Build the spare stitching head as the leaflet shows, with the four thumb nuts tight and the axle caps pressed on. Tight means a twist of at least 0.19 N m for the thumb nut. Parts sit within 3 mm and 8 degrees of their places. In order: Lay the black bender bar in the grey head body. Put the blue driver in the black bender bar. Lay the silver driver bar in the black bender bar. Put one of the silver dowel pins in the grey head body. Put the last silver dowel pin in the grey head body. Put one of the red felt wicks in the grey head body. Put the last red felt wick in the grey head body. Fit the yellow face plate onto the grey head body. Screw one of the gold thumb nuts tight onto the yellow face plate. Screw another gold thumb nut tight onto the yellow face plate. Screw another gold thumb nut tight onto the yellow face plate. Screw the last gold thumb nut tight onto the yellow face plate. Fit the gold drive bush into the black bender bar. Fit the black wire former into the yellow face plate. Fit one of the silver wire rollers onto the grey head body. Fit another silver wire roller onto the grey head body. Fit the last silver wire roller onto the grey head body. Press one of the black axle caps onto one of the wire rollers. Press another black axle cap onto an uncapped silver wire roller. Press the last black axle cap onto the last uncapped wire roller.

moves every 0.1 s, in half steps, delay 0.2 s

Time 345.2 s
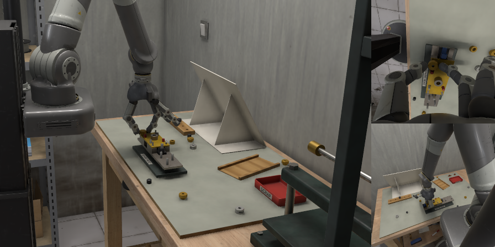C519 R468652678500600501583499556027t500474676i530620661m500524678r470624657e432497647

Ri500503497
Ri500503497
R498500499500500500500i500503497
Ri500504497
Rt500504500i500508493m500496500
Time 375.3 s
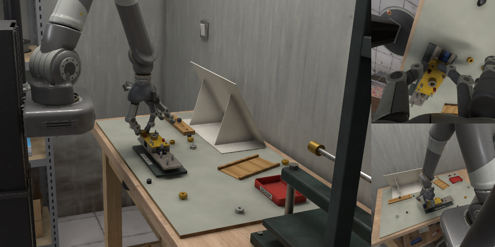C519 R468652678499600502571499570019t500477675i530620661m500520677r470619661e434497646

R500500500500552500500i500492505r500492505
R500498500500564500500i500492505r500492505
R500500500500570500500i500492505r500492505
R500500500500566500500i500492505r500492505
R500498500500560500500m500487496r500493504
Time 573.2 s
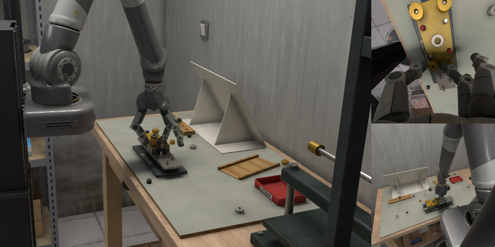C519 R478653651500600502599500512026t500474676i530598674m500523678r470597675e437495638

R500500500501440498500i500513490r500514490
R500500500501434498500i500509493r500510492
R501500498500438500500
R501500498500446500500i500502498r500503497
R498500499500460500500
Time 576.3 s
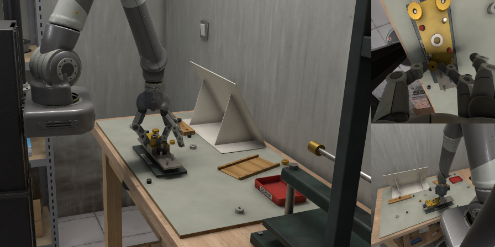C519 R478653650500600502600500506019t500477675i530595676m500520677r470595676e437495638

Rt500502499m500497499
Rt500499500m500501500r500501500
Rt500498500m500502500
R500498500500498500500
R500498500500490500500
R500500500500478500500i500502499r500502499
R500500500500462500500
R500500500500450500500
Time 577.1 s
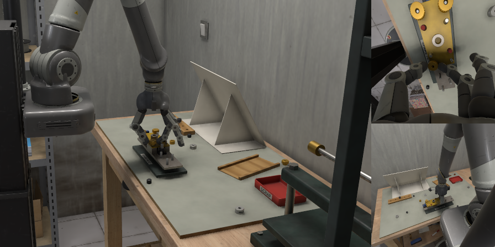C519 R478653651500600502599500515024t500474675i530595676m500522677r470596676e437495638

R500500500501440498500t500501500
R500500500501432498500i500507497m500501500r500507497
R500500500500436500500t500500501i500512494r500513492
R500500500500446500500t500499500i500512494r500511493
R500502500500460500500
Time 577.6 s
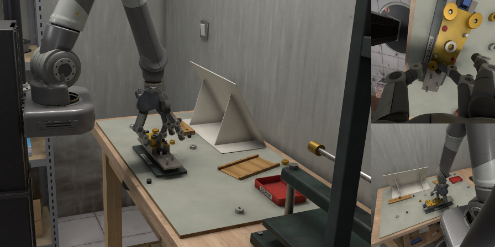C519 R479653652500600502575499567025t500475676i530602672m500523677r470604672e440495634

R500502500500474500500i500504497r500504498
R500500500500486500500i500509494m500501500r500508495
Ri500511492r500510493
Ri500511492r500510492
Ri500507494r500507494
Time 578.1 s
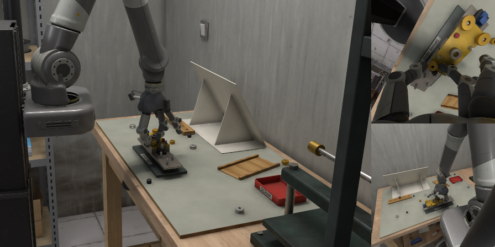C519 R479653653499600502557499582026t500474675i530617664m500523677r470617664e441495632

Rt500503500i500505496m500497500r500505495
Rt500504500
Rm500496501
Rt500501499i500501499m500498499r500500501
Rt500504498i500498502m500493497r500497503
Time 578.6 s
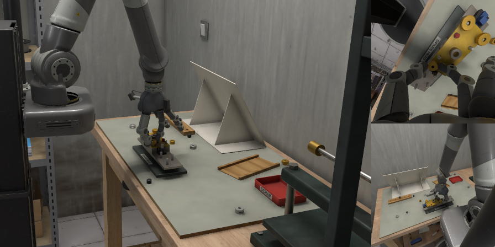C519 R479653652499600502557499582022t500476676i530623658m500521678r470624657e441495632

Rt500508497i500494505m500488495r500493506
R500500500500502500500i500491507r500493506
R500500500500512500500t500509498i500491507m500488496r500492506
R500498500500522500500i500494504r500492506
R500498500500536500500i500497502r500492506
R500500500500550500500r500492505
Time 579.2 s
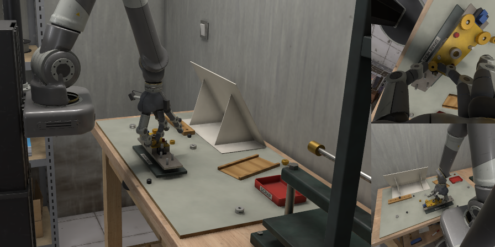C519 R479653652499600502561499579019t500477675i530611668m500520677r470617663e441495632

R500500500500562500500t500508497r500492505
R500500500499566502500r500492505
R500500500499562502500r500492505e488502521
R500498500500554500500e488500519
R500498500500542500500e491500511
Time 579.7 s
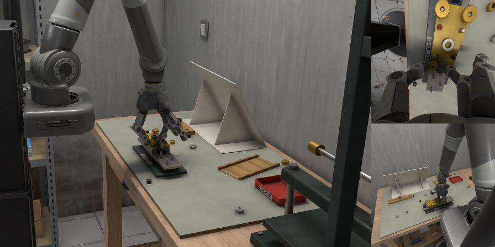C519 R478653651500600502594500534019t500477675i530606672m500520677r470603672e438495637

R500500500500528500500
R500500500500514500500
hold
hold
Rt500506498i500502499m500491497
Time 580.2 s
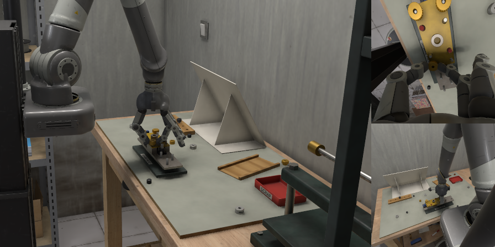C519 R478653650500600502600500505019t500477675i530606672m500520677r470599675e437495639

Rt500502499i500501500m500497499
Rt500499500m500501500
Rt500498500m500502500
R502500501500498500500
R500500500500488500500
R500500500500478500500
R500500500501464498500
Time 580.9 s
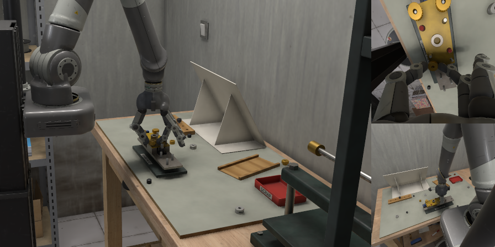C519 R478653651500600502600500508023t500475675i530605672m500522677r470599675e437495639

R500500500501450498500
R501500498500438500500
R501500498500432500500
R500500500500438500500
R498500499500446500500
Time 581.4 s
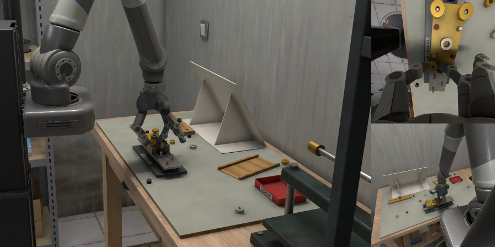C519 R478653651500600502586499552024t500475675i530605672m500522677r470599675e439495635

R500500500500458500500
R500500500500472500500
R500500500500486500500
hold
hold
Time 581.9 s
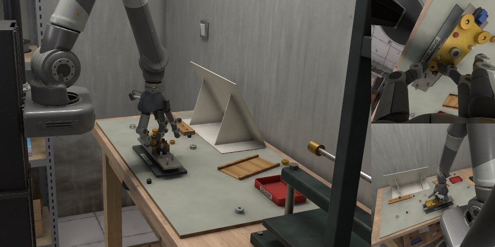C519 R479653652499600502557499582024t500475675i530605672m500522677r470599675e441495633

Rt500503501i500517487m500498501r500526482
Rt500502500i500519485m500498500r500525482
Rt500505498i500513490m500492497r500514490
Rt500508497i500501499m500487495r500499501
R500500500500502500500t500508497i500494504r500495504
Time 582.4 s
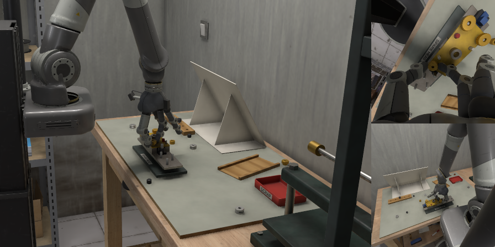C519 R479653652499600502557499582022t500476676i530618663m500521678r470619662e441495633

R500498500500512500500t500509497i500492506m500488496r500494504
R500498500500524500500i500492506m500488496r500494505
R500500500500536500500i500492505r500494504
R500498500500550500500i500493504r500493505
R500498500500562500500
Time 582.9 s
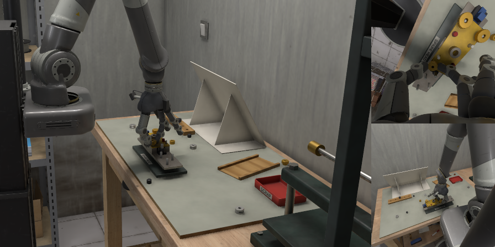C519 R479653652499600502567499574019t500477675i530611668m500520677r470611668e440495634

R500500500500568500500i500494503r500497502
R500498500499564502500i500493504r500501499
R500498500499554502500
R500498500500540500500i500495502
R500498500501528498500
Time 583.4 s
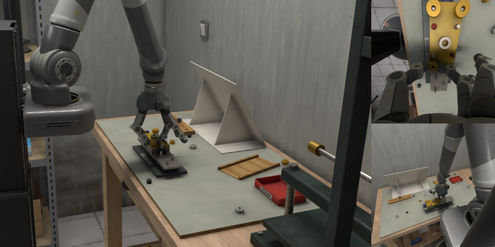C519 R478653651500600502597500523019t500477675i530600674m500520677r470604673e438495638

R500498500500514500500
Ri500498501
R500500500500500500500
hold
R500498500
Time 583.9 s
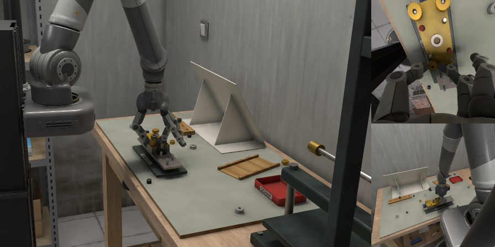C519 R478653650500600502600500506019t500477675i530596676m500520677r470603674e437495638

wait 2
Rt500504499m500494498r500503498
Rt500499500m500499500r500501500
Rt500498500m500501500
Rm500501500
Rr500500501
Ri500502499m500501500
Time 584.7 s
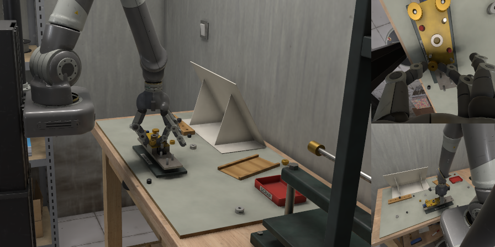C519 R478653650500600502600500506023t500475676i530594677m500521678r470602674e437495638

R500500500500494500500i500504498r500502499
R500500500500484500500
R500500500500470500500
R500500500500456500500
R500500500500444500500r500501499
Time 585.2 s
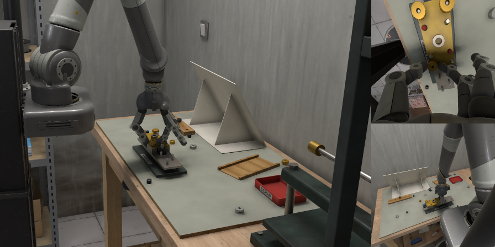C519 R478653651500600502598500519024t500475676i530598675m500522678r470604673e438495637

R501500498501436498500
R501500498501434498500
R500500500500440500500
R500500500500452500500
R498500499500466500500i500506497r500509495
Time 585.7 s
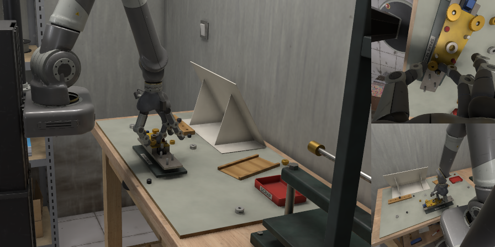C519 R479653652500600502571499570024t500474676i530598675m500522678r470601675e440495633

R498500499500480500500
Rr500508495
Ri500502499
hold
hold
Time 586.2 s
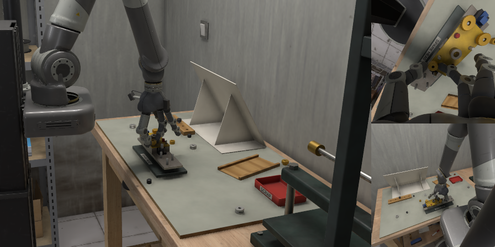C519 R479653652500600502558499582025t500474675i530604672m500522678r470609670e441495632

Ri500520485r500515487
Rt500504499i500518487m500494498r500514489
Rt500507498i500507496m500489497r500507494
Rt500509497i500493505m500486495r500498502
R500500500500506500500i500492506m500488496r500492506
R500498500500516500500t500508498i500492506m500487496r500492506
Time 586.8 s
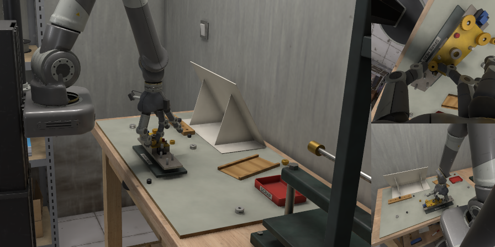C519 R479653652500600502558499582021t500476675i530620661m500521677r470620661e441495632

R500498500500530500500i500492505r500492506
R500500500500544500500i500492505r500492505
R500500500499554502500t500509497i500493504r500495503e490500520
R500500500499564502500i500493504e488502521
R500500500500566500500i500494503r500496502e489500517
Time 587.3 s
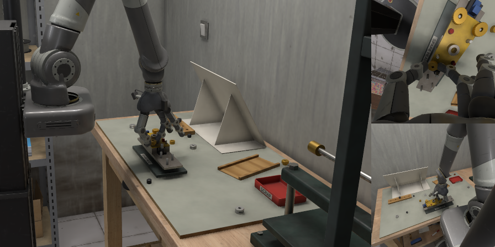C519 R479653652500600502578499562019t500477675i530605671m500520677r470607671e439495635

R500498500500560500500
R500500500500548500500i500497501r500495502
R500500500500534500500i500496501r500496502
R500498500500520500500i500496501r500495502
Ri500498501r500495502
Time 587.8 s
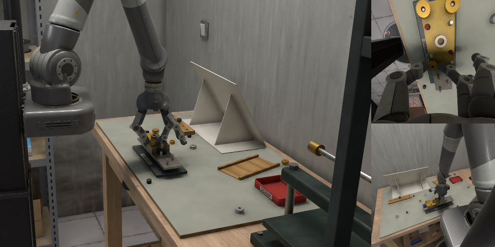C519 R478653651500600502599500512019t500477675i530598675m500520677r470601674e437495638

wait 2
Rt500504499m500494498
Rt500499500m500499500r500501500
Rt500498500m500501500
Rm500502500
hold
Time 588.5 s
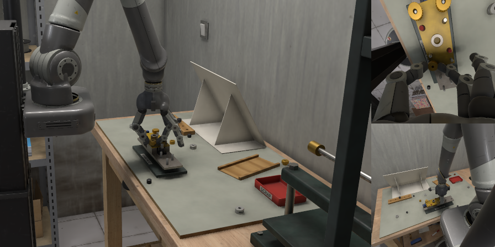C519 R478653651500600502600500506023t500475676i530595676m500521678r470597676e437495639

hold
R500500500500494500500
R500500500500484500500
R500500500500472500500
R500500500500458500500
R500500500500444500500
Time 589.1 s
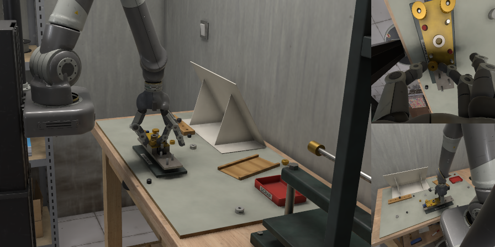C519 R478653651500600502598500519024t500474676i530595676m500522678r470597676e437495638

R500500500500434500500
R500500500501434498500i500510495m500501500r500509495
R500500500501442498500i500517491r500516491
R500500497500452500500i500515491m500501500
R501500498500466500500r500508495
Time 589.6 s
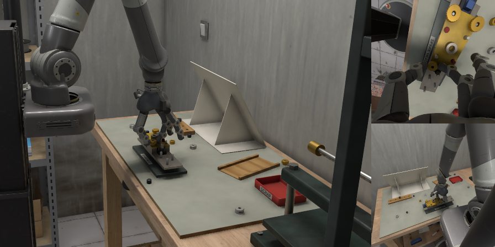C519 R479653652500600502571498570025t500474676i530604672m500523678r470605671e440495634

R500500500500480500500i500507495m500501500r500506495
Rt500499500i500510493r500509493
Ri500509493r500510493
Ri500508494r500508494
Ri500505496
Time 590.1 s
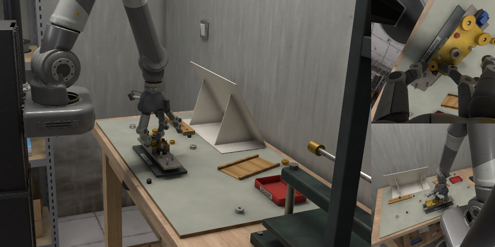C519 R479653652500600502557499582026t500474675i530618663m500524678r470618662e440495633

Rt500504500i500503497m500496500r500502498
hold
Rt500501500m500500501
Rt500502499i500503497m500496498r500501499
Rt500506498i500501499m500490496r500498502
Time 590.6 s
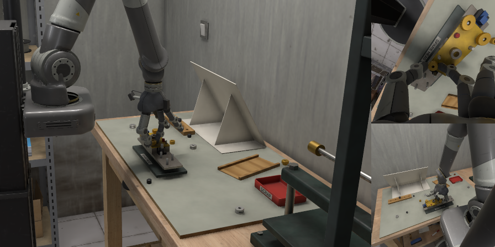C519 R479653652500600502558499582022t500476676i530619662m500522678r470622659e440495633

Rt500509497i500497503m500486495r500494505
R500500500500506500500i500494505r500491507
R500498500500516500500i500494505r500491507
R500498500500528500500t500509497i500494504r500494504
R500500500500542500500i500495503r500497502
R500500500500556500500i500498501
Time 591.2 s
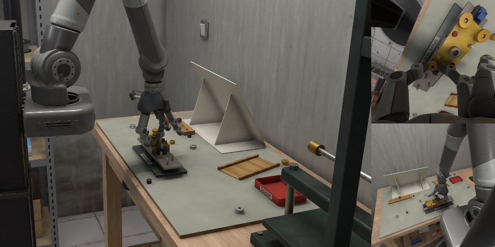C519 R479653652500600502567499574019t500477675i530610669m500519677r470610669e440495633

R500498500499566502500r500496502
R500498500500566503500
R500500500500558500500
R500498500500546500500r500495503
R500498500500534500500
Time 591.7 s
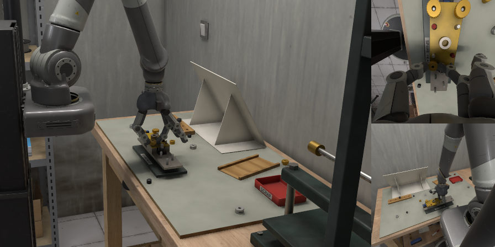C519 R478653651500600502597500524019t500477675i530603673m500520677r470605672e438495637

R500500500500520500500
R500498500500508500500
hold
hold
Rt500506498i500504498m500491497
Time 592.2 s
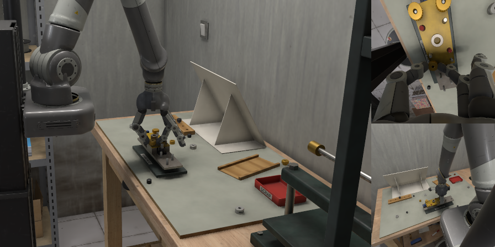C519 R478653650500600502600500506019t500477675i530603673m500520677r470600674e437495638

Rt500502499i500501499m500497499
Rt500499500i500499500m500501500
Rt500498500m500502500
Ri500500501
Ri500501500
R500500500500498500500i500503498m500501500r500503498
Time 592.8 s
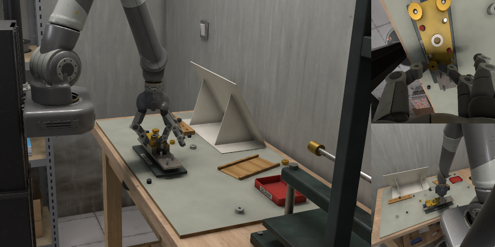C519 R478653650500600502600500506023t500475675i530603673m500522678r470600674e437495638

R500500500500488500500
R500500500500478500500
R500500500500464500500
R500500500500450500500
R500500500501440498500
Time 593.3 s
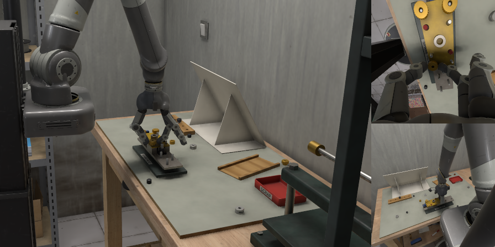C519 R478653651500600502597500524024t500475675i530600675m500523678r470603673e438495637

R500500500501434498500
R498500499500436500500
R500500500500446500500
R500500500500460500500i500508496r500509495
R500500500500472500500i500515490m500501500r500512492
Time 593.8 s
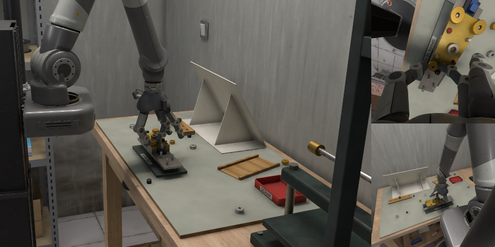C519 R479653652499600502568499574025t500475675i530600675m500523678r470603672e440495633

R500500500500486500500r500509494
Ri500510493r500505496
hold
Rt500499500
Rt500503500i500509492m500497500r500511490
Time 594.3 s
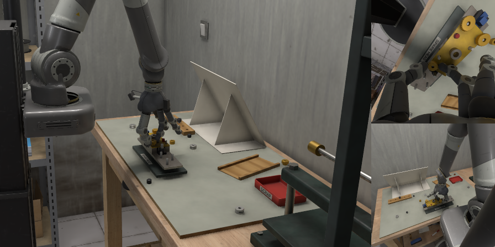C519 R479653652499600502557499582025t500475675i530616664m500524678r470613666e441495632

Rt500501500i500508493r500511491
Rt500504499i500503497m500493498r500507494
Rt500507498i500493505m500489496r500499500
R500500500500502500500t500508497m500488495r500493506
R501500498500510500500t500509497i500492506m500488496r500492506
R501500498500522500500i500492505r500492506
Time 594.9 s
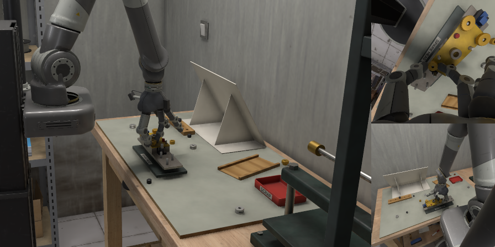C519 R479653652499600502558499582020t500476675i530618662m500520677r470619662e441495632

R500500500500538500500i500492505r500492505
R500500500500550500500i500492505r500492505
R500500500500560500500i500492505r500492505e487500520
R500500500499568502500i500492504r500492505
R500500500499564502500i500492504r500493504
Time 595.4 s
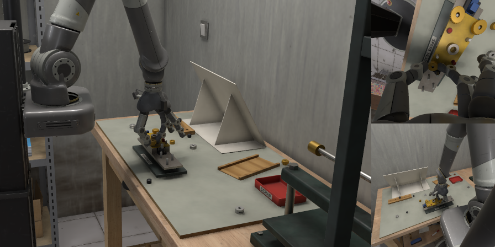C519 R478653652500600502582499558020t500477675i530606670m500520677r470607670e439495635

R500500500500554500500i500493504r500496502
R500498500500540500500
R500500500500526500500i500496502r500498501
R500500500500514500500
hold
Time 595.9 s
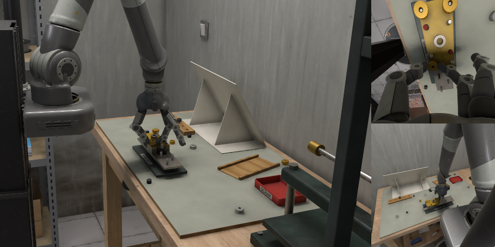C519 R478653651500600502600500510020t500477675i530596676m500520677r470599675e437495639

hold
Rt500506498m500491497r500499500
Rt500502499m500497499r500499500
R500500500500498500500t500499500m500501500r500501500
R500500500500490500500t500499500m500501500
R500500500500478500500
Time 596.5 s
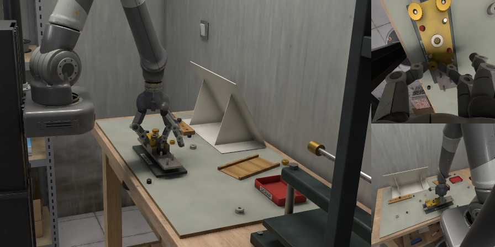C519 R478653651500600502600500507022t500476675i530594676m500521677r470597675e437495639

R500500500500462500500
R500500500500450500500
R501498498501440498500
R501498498501434498500
R500500500500438500500
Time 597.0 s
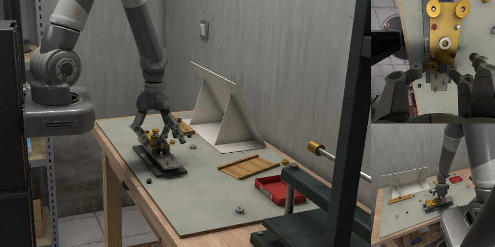C519 R478653651500600502589499545023t500475675i530594676m500522677r470598676e438495636

R500500500500446500500
R500500500500458500500
R500502500500472500500
R500502500500486500500
hold
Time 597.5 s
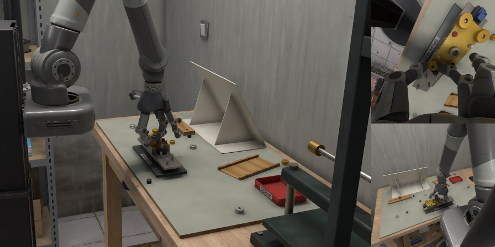C519 R479653652499600502560499580023t500475675i530594676m500522677r470598676e440495633

hold
Rt500498501i500531481m500498501r500526481
Rt500502500i500529482m500497500r500525482
Rt500506498i500516490m500491497r500514490
Rt500509497i500493505m500487495r500493505
